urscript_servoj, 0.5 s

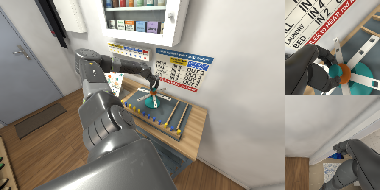R joints 126 23 -75 55 -99 101 -148, 541 -176 609, -1 0 -100, 100 0 -1, 96, tips 15 -12 123, 21 106 124, 4 106 125, -13 107 122, -28 104 102. L joints 34 104 -54 99 81 -36 28, 373 599 176, -1 0 -100, -94 -33 1, 26, tips 15 -26 124, 24 -67 126, 7 -67 125, -10 -41 56, -22 -41 51. Torso joints 396. Base. Head 65 40. Camera 28 80 637, 32 69 -65, 90 -43 0
servoj([2.1958, 0.3993, -1.3146, 0.9662, -1.7242, 1.7658, -2.5914]) # right
rq_move(0) # right
set_thumb([0.015, -0.012, 0.123]) # right
set_index([0.021, 0.106, 0.124]) # right
set_middle([0.004, 0.106, 0.125]) # right
set_ring([-0.013, 0.107, 0.122]) # right
set_little([-0.028, 0.104, 0.102]) # right
servoj([0.6001, 1.8077, -0.9418, 1.7252, 1.4179, -0.6248, 0.4848]) # left
rq_move(186) # left
set_thumb([0.015, -0.026, 0.124]) # left
set_index([0.024, -0.067, 0.126]) # left
set_middle([0.007, -0.067, 0.125]) # left
set_ring([-0.010, -0.041, 0.056]) # left
set_little([-0.022, -0.041, 0.051]) # left
set_torso([0.396])
set_base([0.000, 0.000, 0.0000])
set_head([1.1305, 0.7064])

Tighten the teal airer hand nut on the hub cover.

servoj([2.1963, 0.3984, -1.3146, 0.9662, -1.7242, 1.7662, -2.5908]) # right
servoj([0.7795, 1.7100, -1.0500, 1.4426, 2.1681, -0.8110, -0.8042]) # left
rq_move(225) # left
set_thumb([0.015, -0.037, 0.121]) # left
set_index([0.023, -0.059, 0.124]) # left
set_middle([0.007, -0.061, 0.123]) # left
set_ring([-0.010, -0.043, 0.055]) # left
set_little([-0.022, -0.042, 0.050]) # left
set_base([0.000, 0.000, 0.0003])
